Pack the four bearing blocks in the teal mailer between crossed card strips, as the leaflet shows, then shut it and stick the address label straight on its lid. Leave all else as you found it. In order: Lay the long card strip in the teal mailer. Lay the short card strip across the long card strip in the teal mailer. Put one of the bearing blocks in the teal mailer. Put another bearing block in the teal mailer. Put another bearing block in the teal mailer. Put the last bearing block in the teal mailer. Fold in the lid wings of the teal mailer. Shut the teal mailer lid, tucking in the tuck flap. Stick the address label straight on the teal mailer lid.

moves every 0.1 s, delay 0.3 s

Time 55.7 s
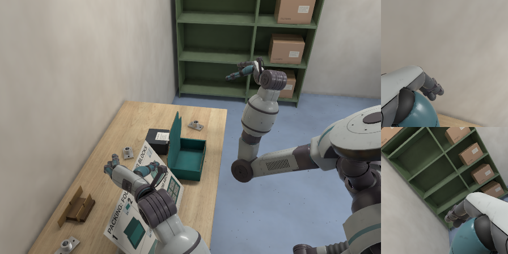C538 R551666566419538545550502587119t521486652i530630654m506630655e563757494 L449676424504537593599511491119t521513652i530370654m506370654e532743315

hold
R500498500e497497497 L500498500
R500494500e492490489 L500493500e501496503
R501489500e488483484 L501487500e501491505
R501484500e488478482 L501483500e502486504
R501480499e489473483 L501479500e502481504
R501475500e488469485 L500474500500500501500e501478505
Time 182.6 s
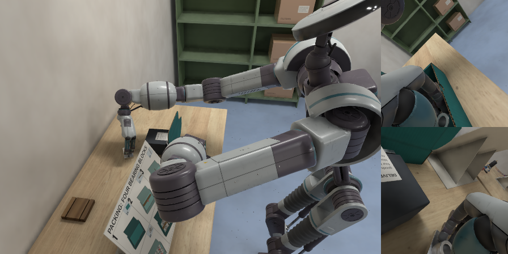C538 R419747520482598494529500404026t521533653i530578655m506580655e526688559 L500745488483598504478500403024t522465653i530421654m506420654e490638361

Ri500493498m500495498 Lt500496499i500502499m500502499
Lt500501500i501500500m500499500
hold
Lt500501500i500499500m500499500
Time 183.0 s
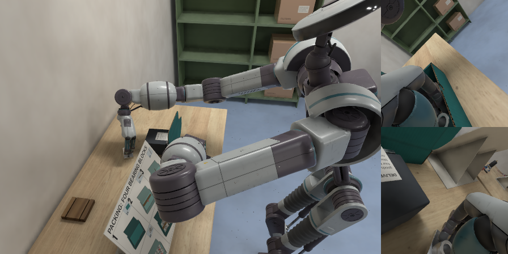C538 R419747520482598494529500404025t522534653i529579654m506580655e526688559 L500745488482598504478500403025t522465653i530421654m506420654e490638361

L500495499
L500490499
L500481499e500482499
L500476500
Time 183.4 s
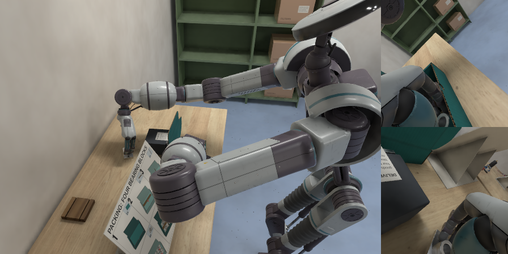C538 R419747520482598494529500404025t522534653i530579654m506580655e526688559 L500745488482598504478500403028t522467653i531420654m506418654e490638360

L500482500i500499500m500499500
hold
Lt500499500i500498500
hold
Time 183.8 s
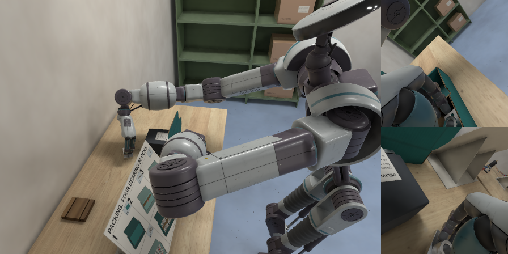C538 R419746520482598494529500404025t522534653i530579654m506580655e526687559 L500737488482598505478500403028t522467653i530420654m506418654e490632360

R500499500 L500497500
R500495500 L504486499
R500488500 L507474499
R500476500 L504463500
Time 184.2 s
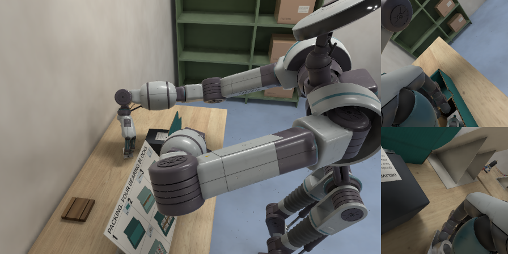C538 R419747520482598494529500404025t522534653i530579654m506580655e526687559 L500736487482598504478500403029t522467653i530418654m506417654e490630359

R501466500e500489511 L499458500e503463498
R500456501t500514497i500492498e498485513 L496461501e504462499
R500451501t500516496i500491497m500494498e497484511 L495469501
R500449500t501517496i500490497m500493498e496483508 L497482501
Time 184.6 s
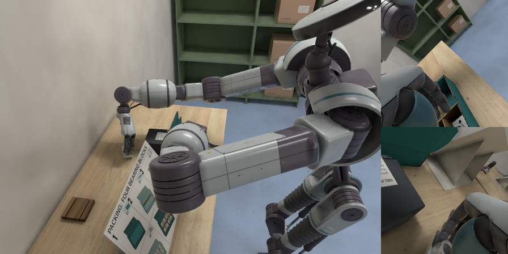C538 R419742520482598494529500404025t522534653i530579654m506580655e526686560 L502726487482598505478500403029t522467653i530418654m506417654e491624358

R499448499e495481507
R499449499m501493497e493480505
R500451499e493480504
R500454500
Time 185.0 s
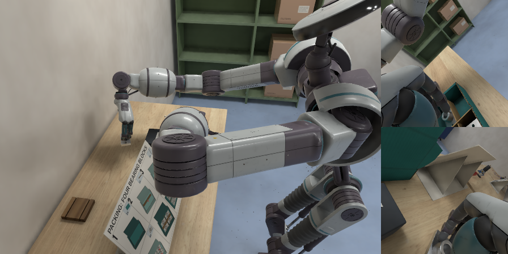C538 R419718520482598495529500404024t522535653i530578654m505580655e524677566 L500712488482598505478500403029t522467653i530418654m506417654e493611357

R500463500
R500480500
R500493500
hold
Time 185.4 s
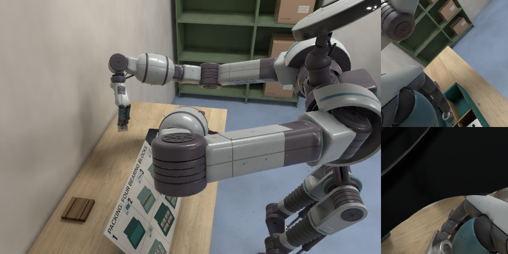C538 R419700520482598495529500404024t522535653i531578654m506580655e521671567 L500712487482598504478500403029t522467653i530418654m506417654e493611357

hold
hold
B498497500
B494492500
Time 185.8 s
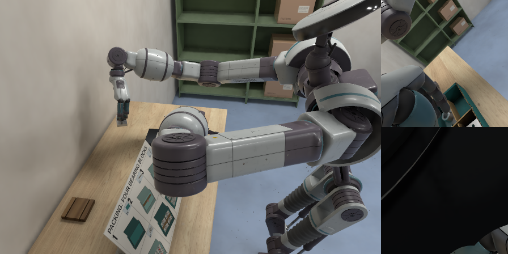C538 R419694520482598495529500404024t522535653i531578654m506580655e520669567 L500712487482598504478500403029t522467653i530418654m506417654e493611357

B490486500
L502499502 B486480500
B482475500
B479472500
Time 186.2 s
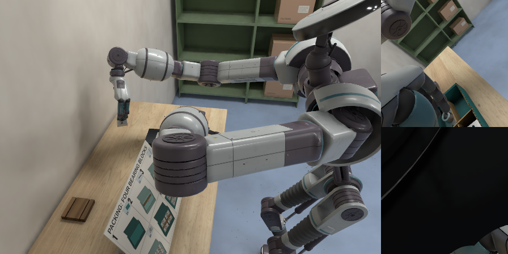C538 R420695520483598495529500404024t522535653i531578654m506580655e522669568 L501712488483598505478501403029t522467653i530418654m506417654e494611359

B477469500
B475466500
B474465500
B474465500
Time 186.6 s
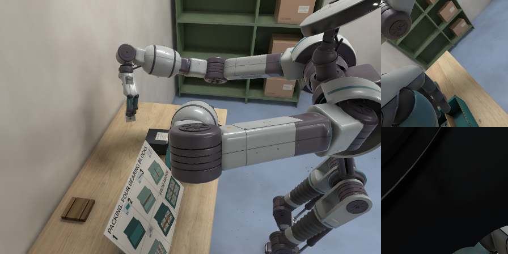C538 R429695530482598495529500404024t522535653i531578654m506580655e531669577 L510712498482598504478500403029t522467653i530418654m506417654e503611367

B475465500
B476467500
B478470500
B481473500
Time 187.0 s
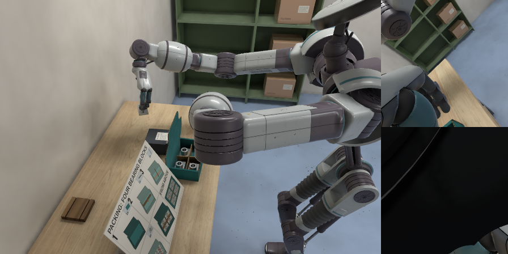C538 R444694545482598495529500404024t522535653i531578654m506580655e547669594 L525712513482598504478500403029t522467653i530418654m506417654e519611384

B484477501
B487482501
B491488500
B495494499
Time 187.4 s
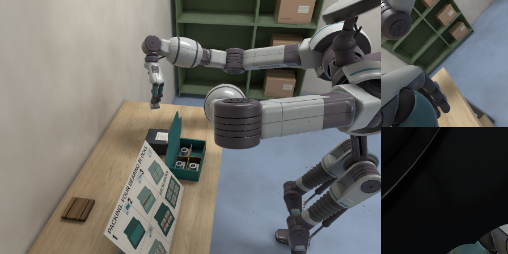C538 R455694555482598494529500404024t522535653i531578654m506580655e556669602 L535712523482598504478500403029t522467653i530418654m506417654e528611393

hold
hold
hold
hold
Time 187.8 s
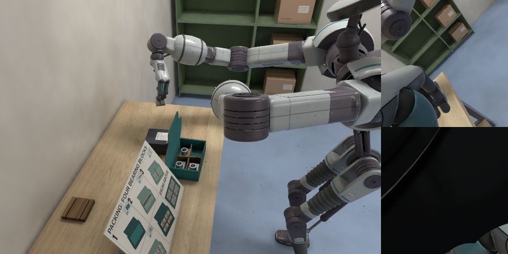C538 R460694561482598494529500404024t522535653i531578654m506580655e561669607 L541712528482598504478500403029t522467653i530418654m506417654e533611398

hold
hold
hold
hold
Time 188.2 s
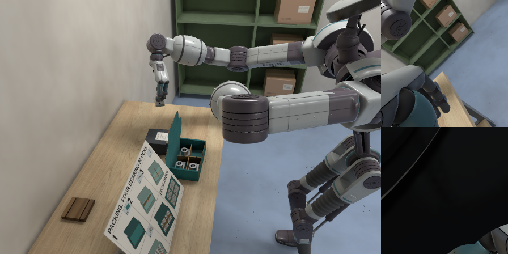C538 R459694560482598495529500404024t522535653i531578654m506580655e561669607 L540712528482598504478500403029t522467653i530418654m506417654e533611398

R506497497500501500500 L498494506506497496500
R513494496500502500500 L496487513512494492500
R515492496500503500500 L493484513514493490500
R516492495500503500500 L490483511514492491500
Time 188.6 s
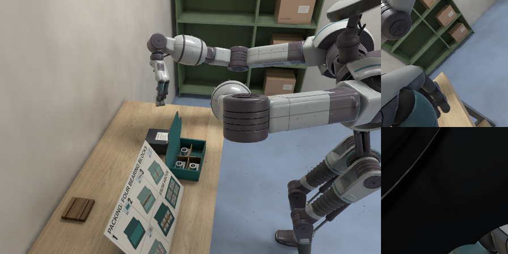C538 R459694560482598495529500404024t522535653i531578654m506580655e561669607 L540712528482598504478500403029t522467653i530418654m506417654e533611398

R519494493500503500500 L486483507514491491500
R521495492499503499500 L483484504514491491500
R522495491499503499500 L479484500514490492500e511514477
R523495492499504500500 L476485496514489493500e512515477
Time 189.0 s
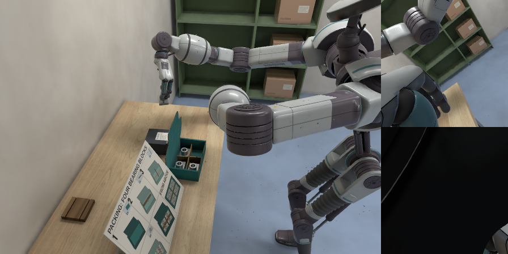C538 R466691558482598496524501403024t522535653i531578654m506580655e566673613 L537704534495597524491523403029t522467653i530417654m506417654e536619389

R523496491499504500500 L473485491514488493500e516526471
R523499490500503499500 L470487486513488493500e521539466
R522498489500503499500 L466490477512487494500e525536466
R522499489499504500500 L463493470511485495500e526524468
